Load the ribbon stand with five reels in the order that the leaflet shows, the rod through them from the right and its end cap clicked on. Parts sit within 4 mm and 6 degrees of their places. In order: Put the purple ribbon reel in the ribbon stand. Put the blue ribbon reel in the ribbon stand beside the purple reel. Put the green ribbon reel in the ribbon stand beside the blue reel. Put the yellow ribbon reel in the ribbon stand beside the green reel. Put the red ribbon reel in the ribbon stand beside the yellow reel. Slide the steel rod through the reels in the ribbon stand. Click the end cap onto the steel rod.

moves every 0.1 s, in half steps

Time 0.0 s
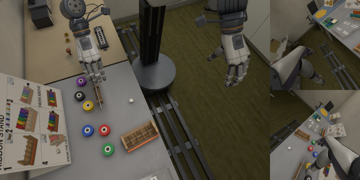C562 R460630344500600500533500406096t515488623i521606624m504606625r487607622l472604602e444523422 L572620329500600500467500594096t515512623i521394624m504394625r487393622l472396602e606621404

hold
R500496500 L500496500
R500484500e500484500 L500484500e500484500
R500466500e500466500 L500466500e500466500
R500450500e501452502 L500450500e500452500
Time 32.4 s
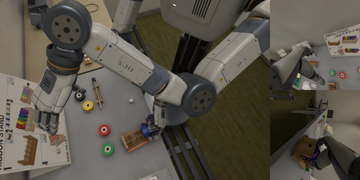C562 R508691295428560464545500411050t515513624i524578625m507578626r490542556l478542551e477641392 L452596287500600500565500576096t515512623i521394624m504394625r487393622l472396602e534596295

R501514502
hold
hold
hold
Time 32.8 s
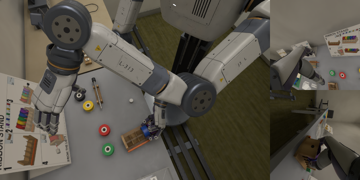C562 R509693295428559464545500411050t515513624i524578625m507578625r490542556l478542551e477641392 L452596287500600500565500576096t515512623i521394624m504394625r487393622l472396602e534596295

Rt501508499i499496499m500496499
Rt501500500i500499500m500499500
Rt500498500i500502500m500502500
Rt500496500i500504500m500504500
Rt500490500i500511500m500512500r500499502l500499501
Rt500491500i500511500m500512500r500497503l501497503
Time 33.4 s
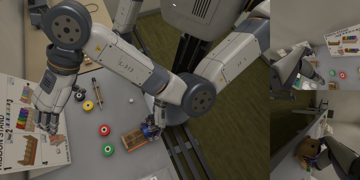C562 R509693295428559464545500411060t515508624i524583625m507583626r490542556l478542551e477641392 L452596287500600500565500576096t515512623i521394624m504394625r487393622l472396602e534597295

Rt500495500i500507500m500508500r500499506l500499504
Rm500502500r500499504l500499503
R499484498r500500503l500499506
R497454500500500497500r500500502
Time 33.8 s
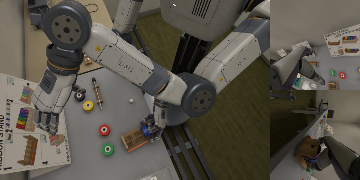C562 R509692295428559464545500411073t515503624i524590625m507591626r490540562l478539556e477641392 L452596287500600500565500576096t515512623i521394624m504394625r487393622l472396602e534597295

R492434496502504493500r500500502
R484436492507508487500r500500502
R477452487510514480500r500500502e481484485
R469468483510518474500r500500502
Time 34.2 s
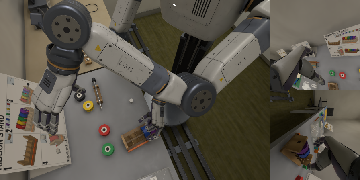C562 R506681294432566470541500409073t515503624i524590625m507591626r490540564l478539559e473639391 L452596288500600500565500576096t515512623i521394624m504394625r487393622l472396602e534597295

R465478481512520470500
R461484482511520469500
R464486483510520467500
R464490483508520468500
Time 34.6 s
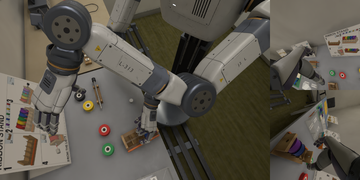C562 R499678291445582484528499404073t515503624i524590625m507591626r490540566l478539559e470636389 L452596287500600500565500576096t515512623i521394624m504394625r487393622l472396602e534597295

R464492483508520468500
R462494484507520467500
R461494485504520466500
R461496485504520466500
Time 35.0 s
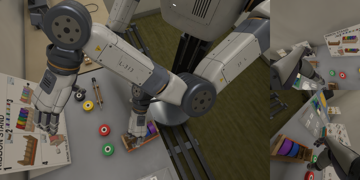C562 R492677288463593494514500401073t515503624i524590625m507591626r490540566l478539559e468635388 L452596287500600500565500576096t515512623i521394624m504394625r487393622l472396602e534597295

R463498485503518468500
R461500485503518468500
R461502485501520466500
R461502485500520467500
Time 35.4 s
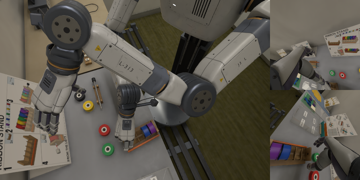C562 R485677285485599500501500400073t515503624i524590625m507591626r490540566l478539559e467634388 L452596287500600500565500576096t515512623i521394624m504394625r487393622l472396602e534597295

R462504487497520467500
R460506488497520467500
R460508488497520467500
R459510486495520468500e491496505
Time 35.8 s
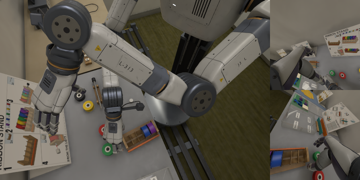C562 R478678282508600499487500401073t515503624i524590625m507591626r490540566l478539559e466633389 L452596287500600500565500576096t515512623i521394624m504394625r487393622l472396602e534597295

R462510487493520468500
R460512488491520466500
R463514488491520466500
R463516488491520469500
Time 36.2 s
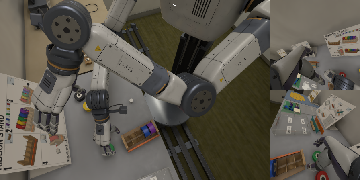C562 R471680279530595491473500404073t515503624i524590625m507591626r490540566l478539559e465633390 L452596287500600500565500576096t515512623i521394624m504394625r487393622l472396602e534597295

R464518490490520470500
R463522491488520469500
R464524490487518470500
R464526490488518471500
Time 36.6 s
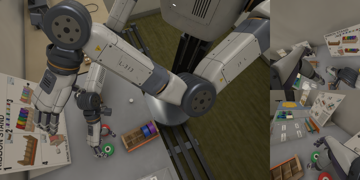C562 R465684277548585479461500408073t515503624i524590625m507591626r490540566l478539559e466634390 L452596287500600500565500576096t515512623i521394624m504394625r487393622l472396602e534597295

R468524492489518476500
R478518494491514482500
R489510496494508489500
R494504499
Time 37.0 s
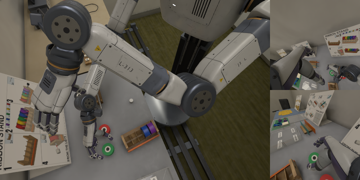C562 R460687275556577469452500412073t515503624i524590625m507591626r490540566l478539559e468635389 L452596287500600500565500576096t515512623i521394624m504394625r487393622l472396602e534597295

hold
R500500500
hold
R502504499
R500522500
